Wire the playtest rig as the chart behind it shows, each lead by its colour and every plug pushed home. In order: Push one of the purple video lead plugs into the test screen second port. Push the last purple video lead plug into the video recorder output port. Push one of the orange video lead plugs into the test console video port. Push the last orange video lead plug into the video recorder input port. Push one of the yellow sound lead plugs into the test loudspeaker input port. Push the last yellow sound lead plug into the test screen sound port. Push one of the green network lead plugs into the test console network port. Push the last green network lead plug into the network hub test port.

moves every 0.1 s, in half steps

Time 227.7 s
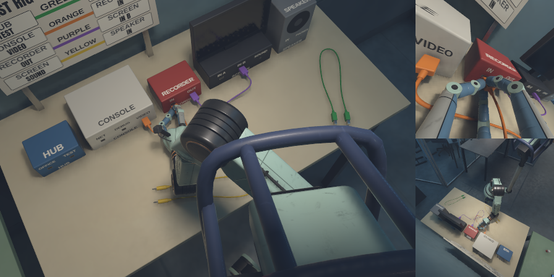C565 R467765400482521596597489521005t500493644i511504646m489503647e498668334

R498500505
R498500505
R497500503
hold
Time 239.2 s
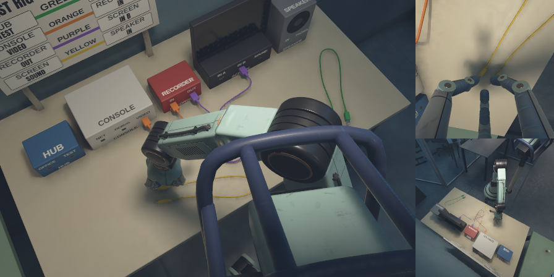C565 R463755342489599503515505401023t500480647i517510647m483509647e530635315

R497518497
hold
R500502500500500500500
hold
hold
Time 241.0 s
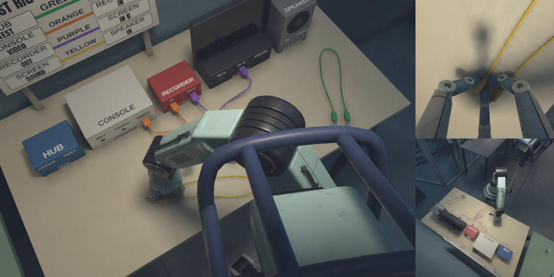C565 R462773342491600502515504401022t500480647i516509646m483509647e518643320

hold
Rt500506500m505498500
Rt500501500i498499501m502499500
Ri497498501m500500499
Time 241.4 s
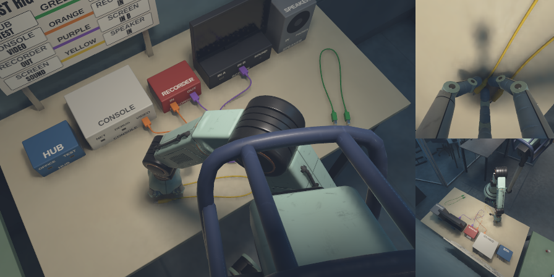C565 R462773342491600502515504401015t500485647i513508646m486509647e518643320

Rt500500499
Rt500505498i498499499m505497498
Rt500509496i495497496m509494496
R497502499t500511495i492495495m512492494
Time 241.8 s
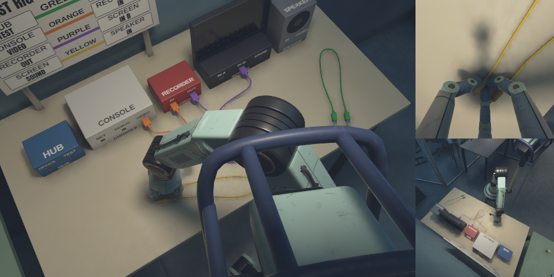C565 R461773342491600502515504401011t500486647i510507645m489508646e518643320

R499496498
R501488497i495496497
R502480499
R500474500m505494496
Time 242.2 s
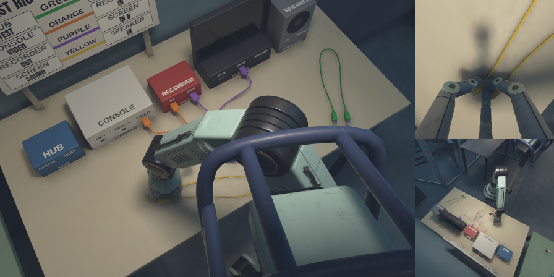C565 R461771341491600502515504401006t500487646i507506643m493507644e520642319

R500470500
R500474500
hold
hold
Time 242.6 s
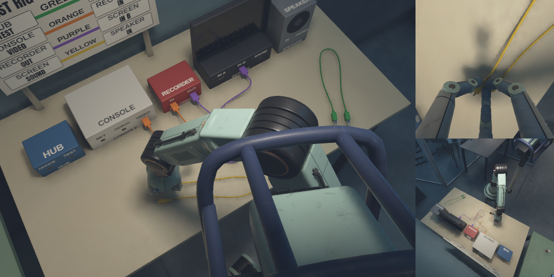C565 R462766341491600502515504401006t500487646i507506644m493508644e523640318

hold
R504484505500502500500
R511466511500506500500
R532460523502512499500
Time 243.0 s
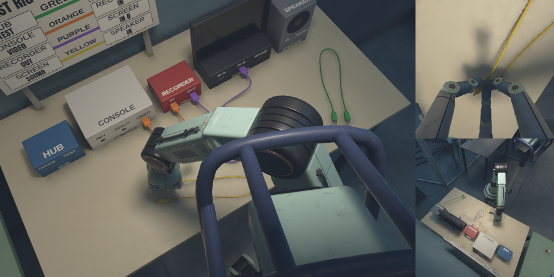C565 R463762342491600502513504401006t500487646i507506644m493508644e525638317

R552462541502516499500
R570470557502522499500
R583476567504526500500
R588482569506526499500
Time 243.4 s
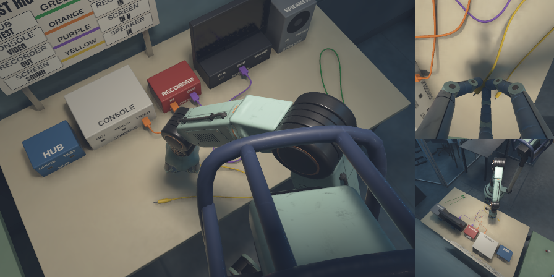C565 R477755354491599506498506400006t500487646i507506644m493508644e536634316

R589486571506526498500
R585492572504526498500
R584500573504524498500
R582502576506524498500
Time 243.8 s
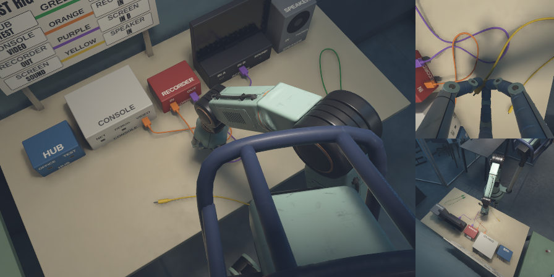C565 R496753370492599510479508403006t500487646i507506644m493508644e543632316

R583502577506524498500
R582504576506526498500
R585504577506526498500
R585506577506524498500
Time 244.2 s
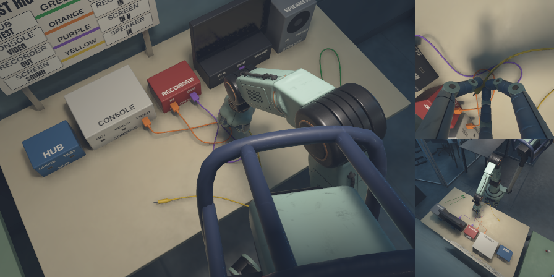C565 R514754386495599514461511409006t500487646i507506644m493508644e545633320

R586510579506524499500
R581510583504524498500
R578508586504524498500
R577508582506524498500
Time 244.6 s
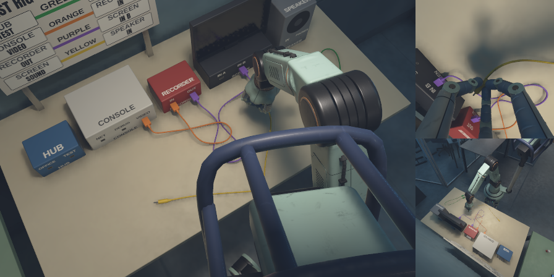C565 R532755404498599517445513417006t500487646i507506644m493508644e546636330

R576508581506524498500
R572510578506524499500
R571514580506524499500
R570518581506522498500
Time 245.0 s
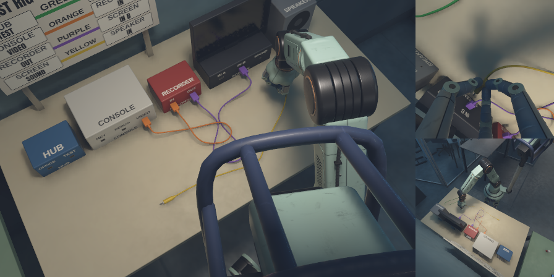C565 R548757422501598520431515429005t500487646i507506644m493508644e550642341

R566520583504522498500
R560522585504520498500
R554522586504520498500
R537522576504514500500
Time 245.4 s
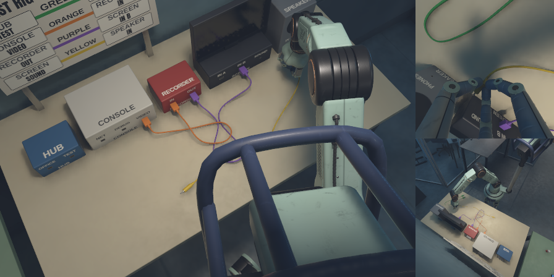C565 R560761438505598521423517439005t500487646i507506644m493508644e554651355

R519520566504508500500
R504514546504504498500
R498510531
R499506518
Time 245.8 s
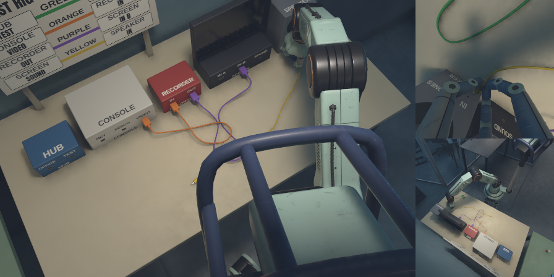C565 R563765451506597523419518444005t500487646i507506644m493508644e556659362

R501502508
hold
hold
hold
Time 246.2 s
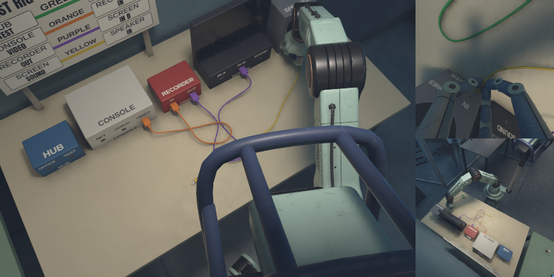C565 R564765452506597523419518444005t500487646i507506644m493508644e556659363

R499502507
R498504512500498500500
R498504512
R498504510
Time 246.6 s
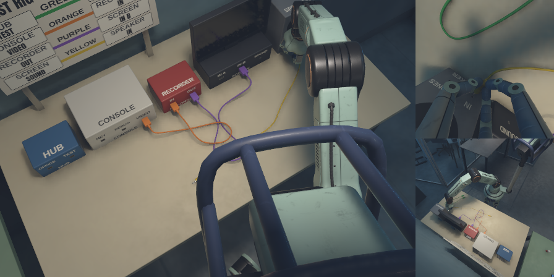C565 R563766454506597523420518444005t500487646i507506644m493508644e556661364

hold
R500502504i497495497
hold
hold
hold
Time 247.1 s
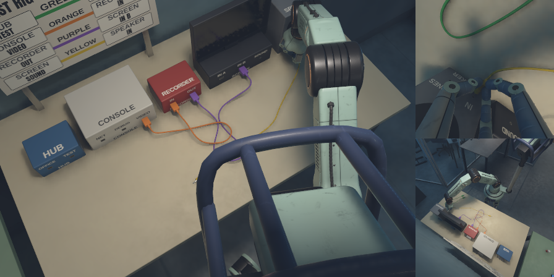C565 R563766455506597523420518444005t500487646i507506643m493508644e556662365

R498498501
R496500502
R497500503
hold
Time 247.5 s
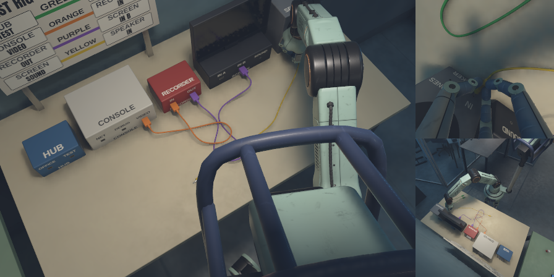C565 R563766455506597523420518444005t500487646i507506643m493508644e556662365

R497500503
R495500504
hold
hold
hold
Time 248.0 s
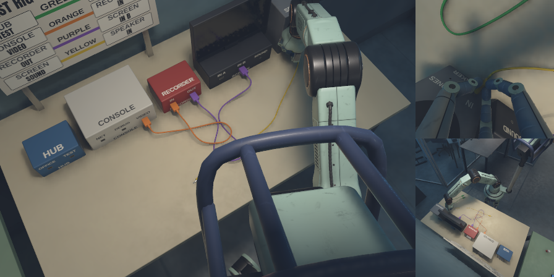C565 R562766456506597523420518444005t500487646i507506643m493508644e555663366

R500498500503498503500
R500498500508498503500
R499496503509498505500
R497494503506498504500
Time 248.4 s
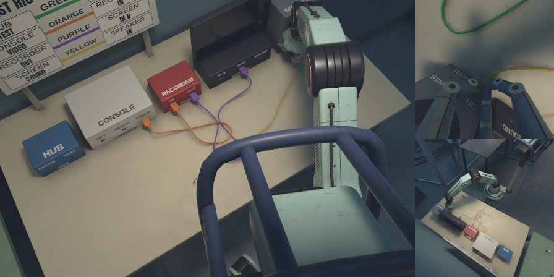C565 R562766456503596527420519443005t500487646i507506643m493508644e556661364

R498496505505498502500
R497498508
R496498506
hold
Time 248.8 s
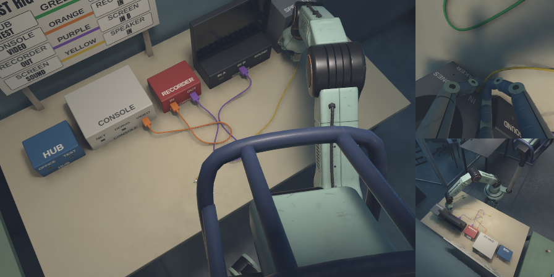C565 R561765457502596529420519443005t500488646i507506643m494508644e556660364

hold
hold
R501502502t500504499i497497499m502496499
Rt500499500i499500500m501500500
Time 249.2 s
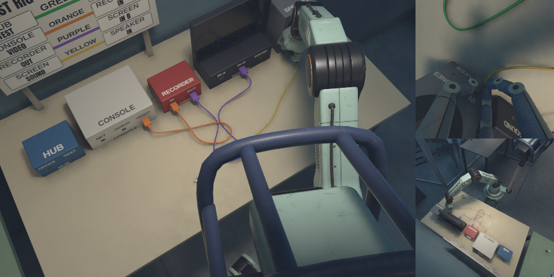C565 R561765457502596529420519443005t500488646i508506644m494508644e556660364

R502496499499496498500t500498500i502501500m498501500
R501490497496490495500t500496500i504502500m496502500
R503490492489476489500t500493500i507503501m492503501
R507494491484464483500t500493501i508503502m491502502
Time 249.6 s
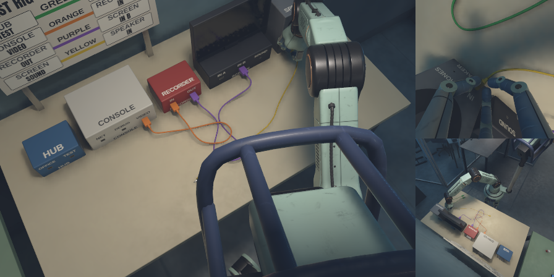C565 R562763456503596526426520435013t500483646i511508644m491510644e556660364

R511498489481458480500t500495500i507502502m492501502
R511502491481460482500m494501501
R508502494487470486500t500499500i503501501
R505502496492484492500m498500501
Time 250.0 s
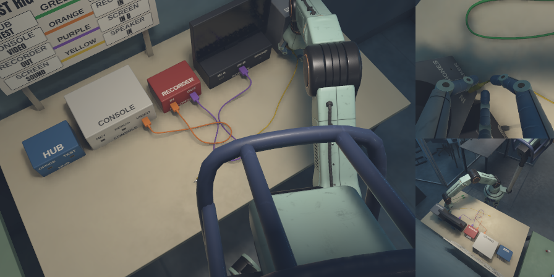C565 R564763454511598516451519415026t500478646i518510646m482511646e555663366

R501500497496492495500
hold
R500500500500500500500
hold
R500502500t500501500m501499500
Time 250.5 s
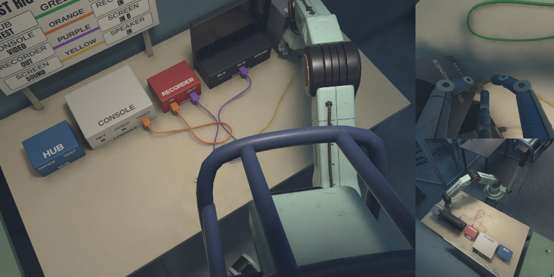C565 R565763454511598515453518414027t500478646i519511646m481511647e555663366

R498508501t500507498i492495497m509495496
R497516499501502502500t500504500i496498500m504497500
R497516499t500504500m503498500
R498512501t500503501i498499501m501499501
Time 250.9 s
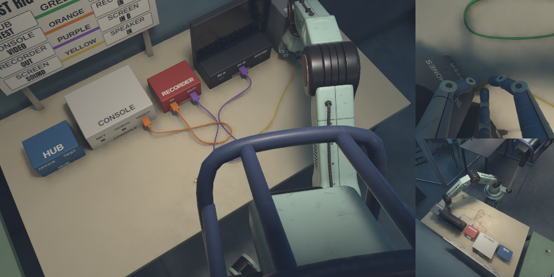C565 R564766453511598515452518414017t500483646i514508646m486508646e555664367

R497506503t500504501i497498501m503498501
R497502503t500504500
R496500506t500506497i492495496m508495496
R496498506t500501499i498499499m502499499
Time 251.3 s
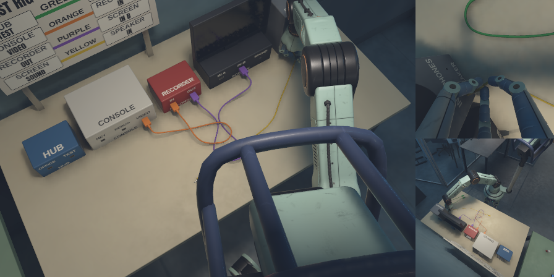C565 R563767454511598515452518414009t500488646i513507647m490506646e555665368

R496498506t500500501i497498499
R495498509t500501500i495497498m502498499
R494500511t500506497i488493494m508495496
R495500513t500511494i483490490m513491492
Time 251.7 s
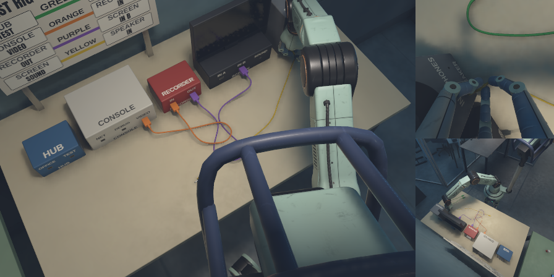C565 R563767455511598514452518414008t500489646i513508647m492507645e555666368

R493500514t500508496i486491492m510492494
R491500515t500506497i488492493m508493495
Rt500505498i489493494m507493496
Rm506493496
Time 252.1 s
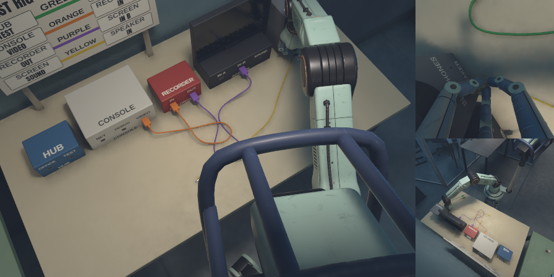C565 R563767456511598515452518414007t500490645i512507647m493507645e555667369

R493500509t500504498i491494495
Rm505494497
Rt500503499i493495496m503495498
R491498510t500502499
R490498513
Ri493496496m503495498
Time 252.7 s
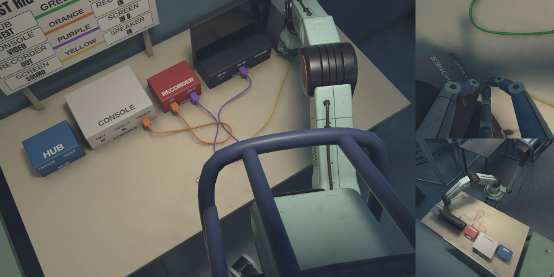C565 R563767457510598516452519414008t500489645i512508647m493508646e555667369

R491498515m502495498
Rm503495498
Ri492495496
R490498513497500497500t500503499m504494497
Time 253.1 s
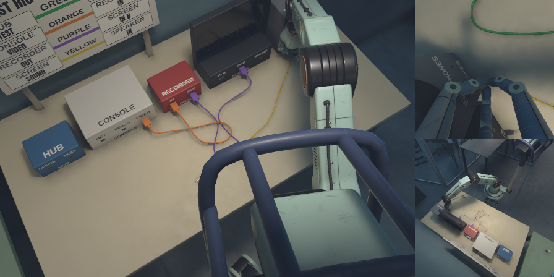C565 R563767457510598517452519414008t500490645i513508647m493508646e555667369

Ri491494496m505494497
Ri491494495
Rm504494497
R491498510t500499499i495496496m500496498
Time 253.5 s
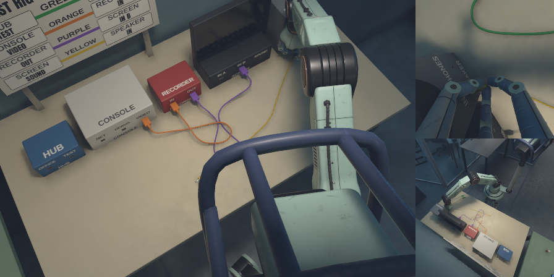C565 R563767457510598517452520414007t500490645i512508647m493508646e555667369

R492498508t500493500i502500498m493500500
R493496505t500489501i507503499m488503501
R494494502t500489502i507504500m488504502
R496486500i506503500m490503501
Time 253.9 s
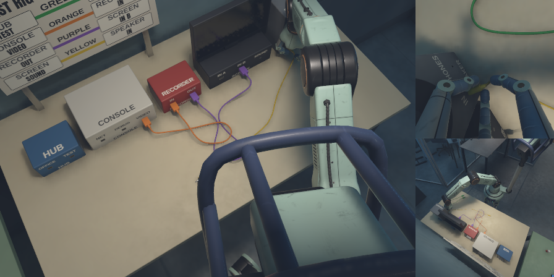C565 R562766457510598517452519414026t500479646i519511646m482511646e555666369

R495476498i503502501m496501501
R494466496m499500500
R493460494i499500500m501500500
R494452492
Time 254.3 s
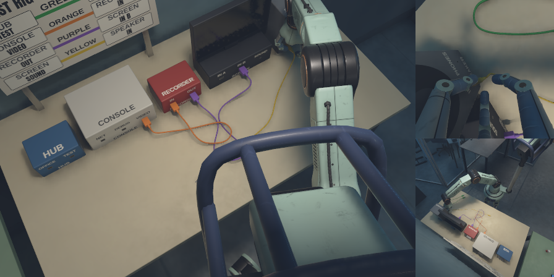C565 R561759456510598516453519414030t500477647i520512647m480511647e554663366

R494450492
R498468494
hold
hold
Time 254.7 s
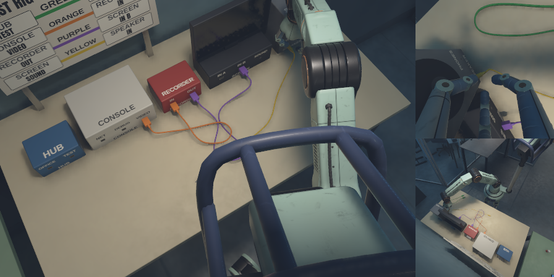C565 R561753455511598515453519414029t500477647i520512646m480511647e554661364

hold
R495482489500498500500t500501500m501499500
R492466475498494501500t500505498i495497498m505497498
R481458456498488501500t500501500i500499500m501500500
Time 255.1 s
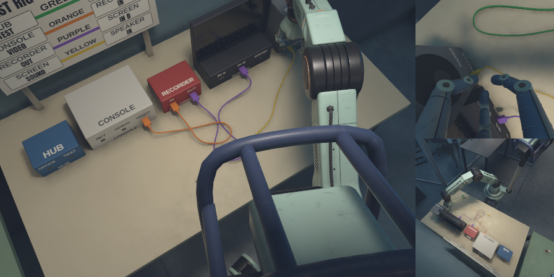C565 R560749451510598515455518412024t500480646i518510646m483510646e554658361

R468458440496482502500i500500501
R451460421496476502500m499501501
R440466406494472502500
R435472395494468502500
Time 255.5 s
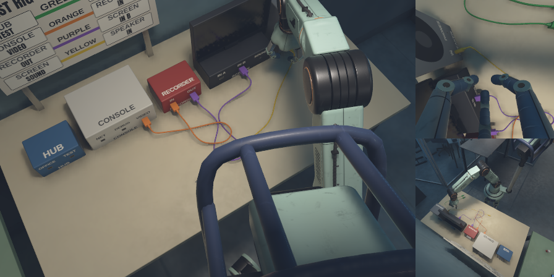C565 R548741433506599515472516405027t500478647i519511647m482511647e550645347

R435480393493468503500
R434486396493468503500
R432492398493468503500
R432496398493468503500
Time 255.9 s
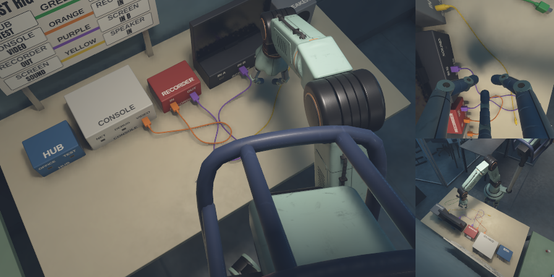C565 R534738410502599512496512401027t500478647i519511647m482511647e548636329

R432498397493468503500
R432502397493468503500
R430504397493468503500
R428506398493468503500
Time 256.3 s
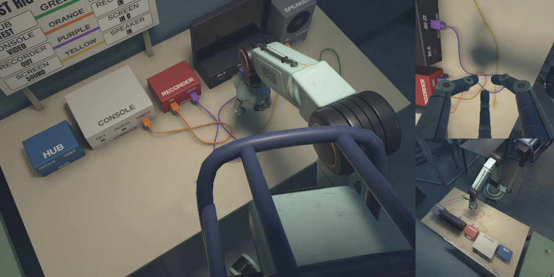C565 R519738387498600508520508402027t500478647i519511647m482511647e548631315

R425512397494468502500
R425522397494468502500
R424532398493470503500
R426538408493472503500
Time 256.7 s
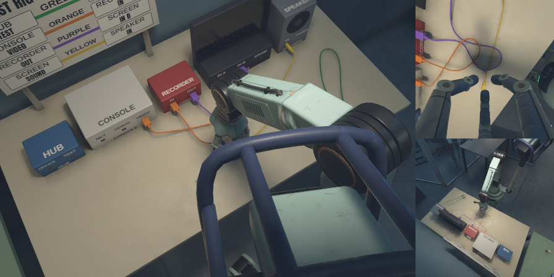C565 R503744365496600504541505409027t500478647i519511647m482511647e550629308

R430542419493474503500
R446544436494480502500
R462544451497486503500
R477540471497492503500
